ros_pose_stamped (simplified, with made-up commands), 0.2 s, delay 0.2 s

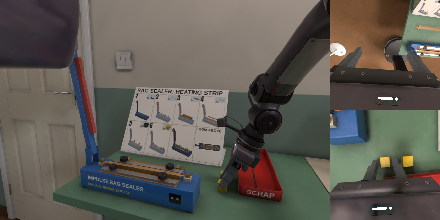R 448 -323 34, 1 42 -91, 100 -2 0, 36. L 494 288 402, 0 0 -100, 0 -100 0, 110. Base. Camera -130 -349 341, 92 33 -18, 34 -94 0
right_pose: {position: {x: 0.4482, y: -0.3226, z: 0.0341}, orientation: {x: -0.696, y: -0.684, z: -0.154, w: 0.152}}
right_gripper: {position: 0.0361}
left_pose: {position: {x: 0.4944, y: 0.2876, z: 0.4017}, orientation: {x: -1.000, y: 0.000, z: 0.001, w: 0.000}}
left_gripper: {position: 0.1100}
base: {forward: 0.0000, left: 0.0000, turn_left: 0.000}

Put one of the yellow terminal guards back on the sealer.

right_pose: {position: {x: 0.4488, y: -0.3224, z: 0.0242}, orientation: {x: -0.696, y: -0.684, z: -0.154, w: 0.152}}
left_pose: {position: {x: 0.4946, y: 0.2875, z: 0.4017}, orientation: {x: -1.000, y: 0.000, z: 0.001, w: 0.000}}
base: {forward: 0.0002, left: -0.0001, turn_left: 0.000}
